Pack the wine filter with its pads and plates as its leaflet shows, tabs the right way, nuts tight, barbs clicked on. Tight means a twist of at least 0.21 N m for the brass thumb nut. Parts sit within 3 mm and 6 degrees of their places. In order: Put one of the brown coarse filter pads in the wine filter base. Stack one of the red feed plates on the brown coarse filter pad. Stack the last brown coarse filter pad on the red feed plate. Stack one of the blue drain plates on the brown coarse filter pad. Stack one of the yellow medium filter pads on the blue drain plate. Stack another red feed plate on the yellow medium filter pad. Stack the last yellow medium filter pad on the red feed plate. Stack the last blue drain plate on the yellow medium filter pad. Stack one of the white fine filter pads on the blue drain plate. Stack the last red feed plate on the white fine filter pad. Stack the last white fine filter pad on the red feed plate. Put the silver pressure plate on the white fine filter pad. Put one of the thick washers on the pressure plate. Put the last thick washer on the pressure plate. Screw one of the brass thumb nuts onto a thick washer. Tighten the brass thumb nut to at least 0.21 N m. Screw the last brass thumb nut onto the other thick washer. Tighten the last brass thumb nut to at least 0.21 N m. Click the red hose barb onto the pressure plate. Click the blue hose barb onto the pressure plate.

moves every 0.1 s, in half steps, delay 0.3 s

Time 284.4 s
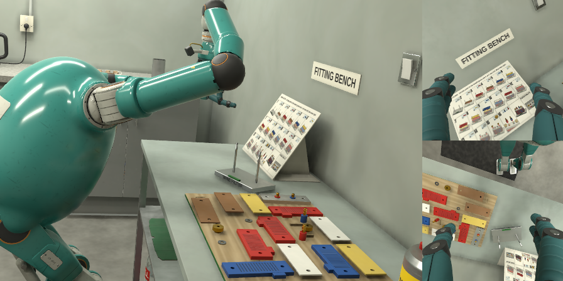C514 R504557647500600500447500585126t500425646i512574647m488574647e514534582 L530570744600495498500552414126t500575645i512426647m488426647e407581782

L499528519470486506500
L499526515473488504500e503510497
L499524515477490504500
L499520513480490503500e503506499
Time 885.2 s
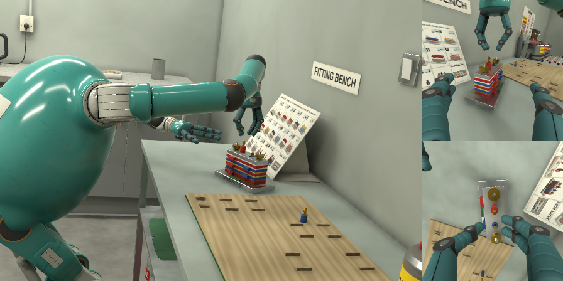C514 R544597700500600500581500558029t500477645i512523647m488522647e521557631 L510612722584509446446500416126t500575645i512426647m488426647e394594784

R537512416499510502500
R540514414499510502500e504500429
R540518414500508500500
R540522414500508500500
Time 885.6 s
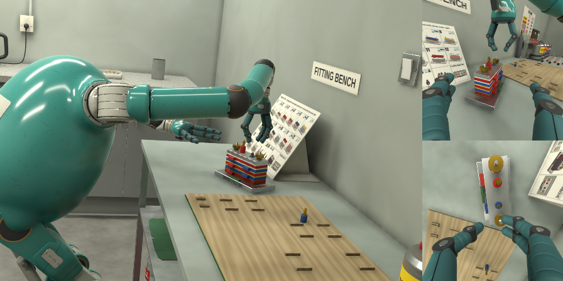C514 R551600685500600500584500554030t500476645i512523647m488523647e524559617 L510612722584509446446500416126t500575645i512426647m488426647e394594784

R538524418500508500500
R535530419498508499500
R535532419498508499500
R538532418500508500500
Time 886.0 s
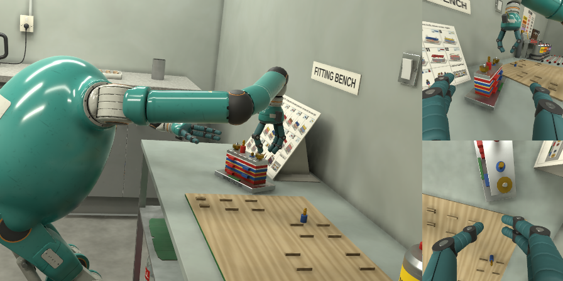C514 R559603667500600501588500548030t500476645i512523647m488523647e524560602 L510612722584509446446500416126t500575645i512426647m488426647e394594784

R540532419500510500500
R537532420500510500500e489500457
R538530418500508500500
R538530418500508500500
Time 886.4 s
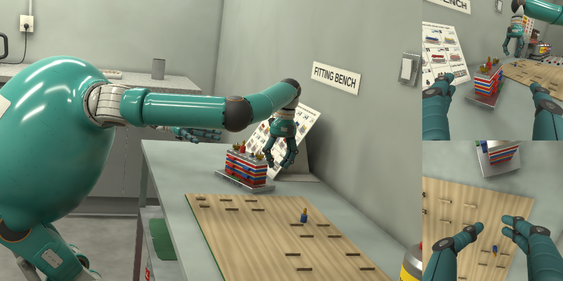C514 R567610649500600500590500543030t500476645i512523647m488523647e523563590 L510612722584509446446500416126t500575645i512426647m488426647e394594784

R538530418500508500500
R532530429500506500500
R526528439498506499500
R521526452498506499500
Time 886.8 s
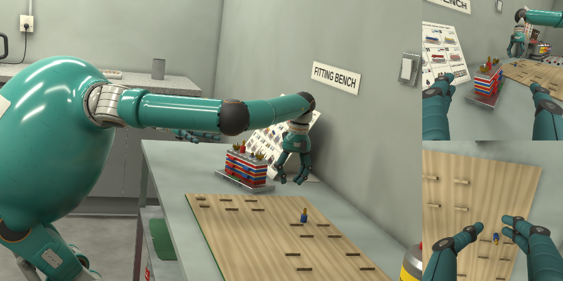C514 R576617631499600500593500537030t500476645i512523647m488523647e520563582 L510612722584509446446500416126t500575645i512426647m488426647e394594784

R519524462
R513518473500502500500
R508510484
R505504493
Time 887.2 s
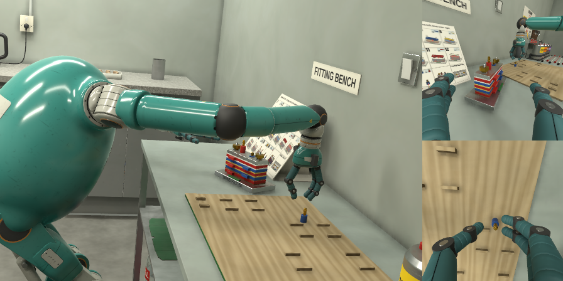C514 R582623618499600500595501532030t500476645i512523647m488523647e519565578 L510612722584509446446500416126t500575645i512426647m488426647e394594784

hold
hold
hold
hold
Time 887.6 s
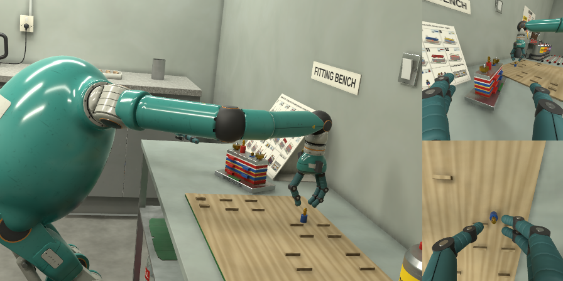C514 R584625614499600500595501531030t500476645i512523647m488523647e519567578 L510612722584509446446500416126t500575645i512426647m488426647e394594784

R500502500501502498500
R500504500
R498508499
R500510500
R500510500
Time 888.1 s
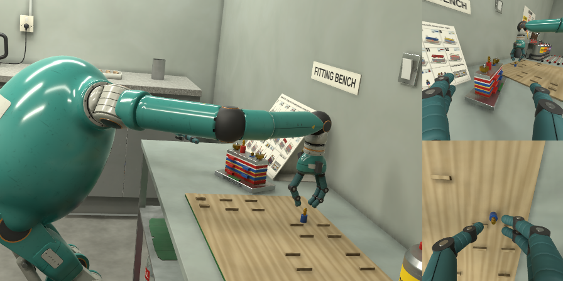C514 R584626614500600500595500531030t500476645i512523647m488523647e519567577 L510612722584509446446500416126t500575645i512426647m488426647e394594784

R500512500
R500512500
R500512500
R500512500
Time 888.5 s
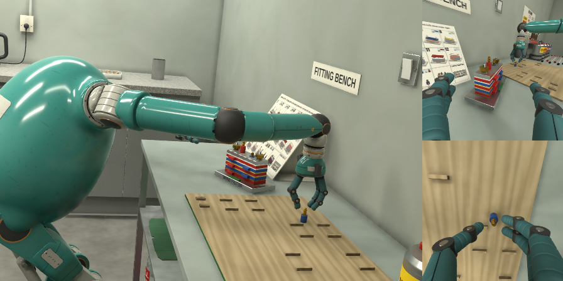C514 R584628614500600500595500531030t500476645i512523647m488523647e519567577 L510612722584509446446500416126t500575645i512426647m488426647e394594784

R500512500t500502500i500497500m500497500
R500512500i500497499m500497499
R500510500t500501500i500498500m500498500
R500510500t500502499i500497499m500498499
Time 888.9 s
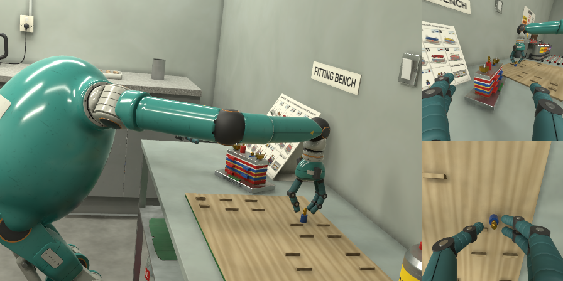C514 R584630614500600500595500531030t500476645i512523647m488523647e519568577 L510612722584509446446500416126t500575645i512426647m488426647e394594784

R500512500t500499500i500500501m500501500
R500512500t500504499i500497499m500497499
R500512500t500507499i500495499m500495499
R500510500t500509498i500493498m500493499
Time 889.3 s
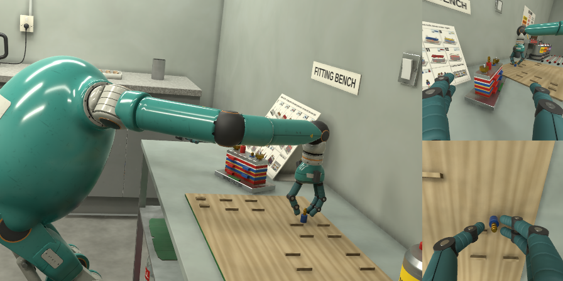C514 R584633614500600500595500531025t500478645i512520646m488520646e519569577 L510612722584509446446500416126t500575645i512426647m488426647e394594784

R500510500t500498501i500502501m500502501
R500508500
Ri500505501
R500502500
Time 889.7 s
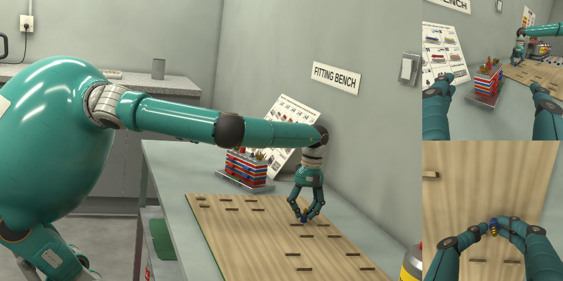C514 R584635614500600500595500531015t500484644i512516646m488516645e519571577 L510612722584509446446500416126t500575645i512426647m488426647e394594784

hold
hold
R501500498
Rt500504500i500496500m500496500
Ri500495500m500495500
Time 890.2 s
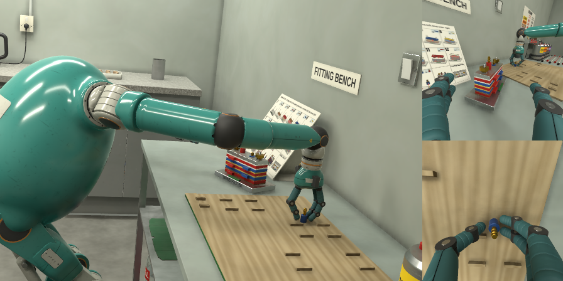C514 R584636614500600500595500531024t500479645i512520647m488520647e519571577 L510612722584509446446500416126t500575645i512426647m488426647e394594784

Rt500504500i500495500m500495500
Rt500504500i500495500m500495500
Rt500504500i500495500m500495500
Rt500504500i500495500m500495500
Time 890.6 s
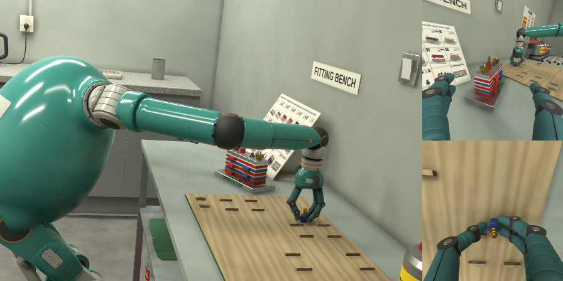C514 R584636614500600500595500531017t500482645i512517647m488517647e519571577 L510612722584509446446500416126t500575645i512426647m488426647e394594784

Rt500501500i500499500m500499500
Rt500504498i500497498m500497498
Rt500507496i500495497m500494497
R502500501t500510496i500493497m500492497
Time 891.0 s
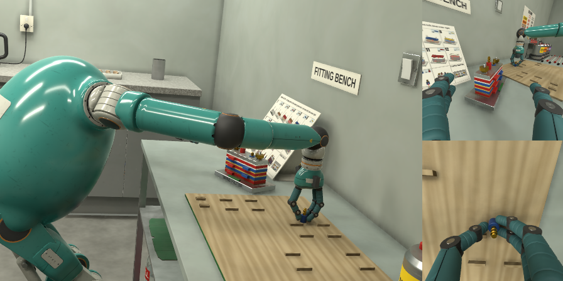C514 R584636614500600500595500531011t500485646i512513647m488513647e519571577 L510612722584509446446500416126t500575645i512426647m488426647e394594784

hold
Rt500508497
R500498500
R498494499
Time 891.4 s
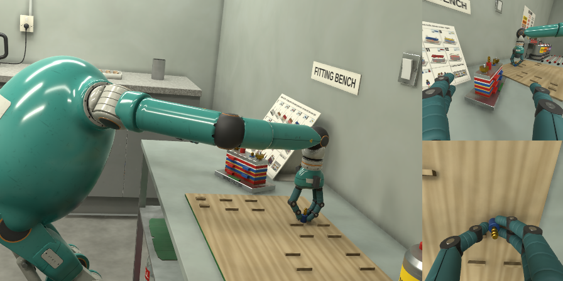C514 R584636613500600500595500531009t500486645i512512646m488513646e519571577 L510612722584509446446500416126t500575645i512426647m488426647e394594784

R498490499
R500484500e500486500
R499478502
R499472504
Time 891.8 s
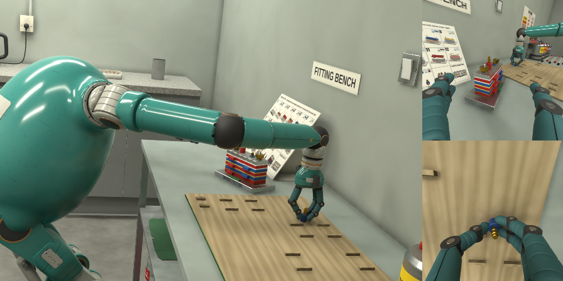C514 R584636613500600500595500531009t500487645i512512646m488513646e519571577 L510612722584509446446500416126t500575645i512426647m488426647e394594784

R496470509
R493468519500498500500
R489468528498494499500
R485468539498492499500
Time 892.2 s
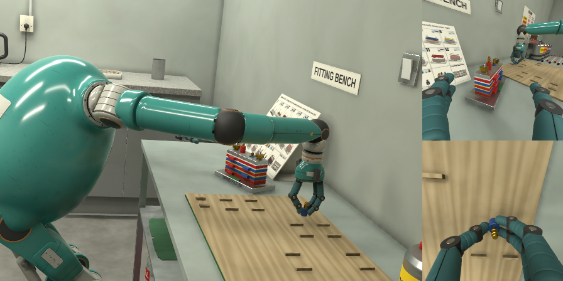C514 R584631614500600500595500531009t500487645i512512646m488513646e519568577 L510612722584509446446500416126t500575645i512426647m488426647e394594784

R482468547500494500500
R479470548499494502500
R479470548499494502500
R479468548500492500500
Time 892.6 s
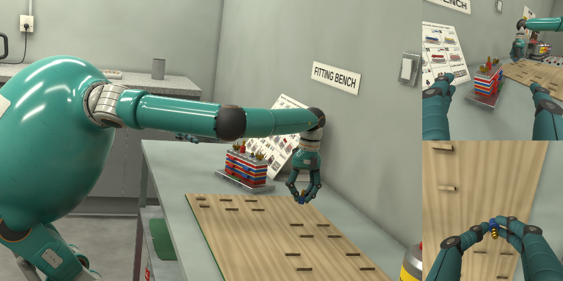C514 R581624621501600500594499534009t500487645i512512646m488513646e519566578 L510612722584509446446500416126t500575645i512426647m488426647e394594784

R481468548500492500500
R481468550500492500500
R478468552499494502500
R476468557501492503500e507486531
